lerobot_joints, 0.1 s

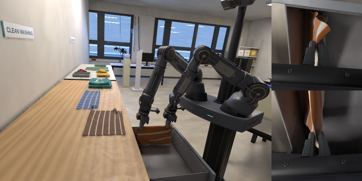R joints -10 66 -18 90 -29 30 48, 503 -215 791, -1 -17 -99, 35 92 -16, 7. L joints -49 76 -7 97 6 16 21, 322 -149 794, -4 -17 -99, 34 92 -17, 7. Torso joints 593. Base. Camera 1058 524 1318, -53 -80 -28, -84 53 7
{"right_j1.pos": -9.6, "right_j2.pos": 65.9, "right_j3.pos": -17.6, "right_j4.pos": 89.6, "right_j5.pos": -28.6, "right_j6.pos": 30.1, "right_j7.pos": 47.8, "right_grip.pos": 6, "left_j1.pos": -49.0, "left_j2.pos": 76.4, "left_j3.pos": -7.3, "left_j4.pos": 96.8, "left_j5.pos": 6.1, "left_j6.pos": 16.3, "left_j7.pos": 20.9, "left_grip.pos": 6, "t1.pos": 592.5, "forward.pos": 0.0, "left.pos": 0.0, "turn_left.pos": 0.0}

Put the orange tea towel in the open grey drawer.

{"right_j1.pos": -12.6, "right_j2.pos": 69.4, "right_j3.pos": -18.6, "right_j4.pos": 86.1, "right_j5.pos": -28.1, "right_j6.pos": 33.1, "right_j7.pos": 50.3, "right_grip.pos": 6, "left_j1.pos": -42.8, "left_j2.pos": 76.2, "left_j3.pos": -4.8, "left_j4.pos": 98.5, "left_j5.pos": 4.7, "left_j6.pos": 13.1, "left_j7.pos": 17.0, "left_grip.pos": 6, "t1.pos": 592.5, "forward.pos": -0.1, "left.pos": 0.0, "turn_left.pos": 0.0}
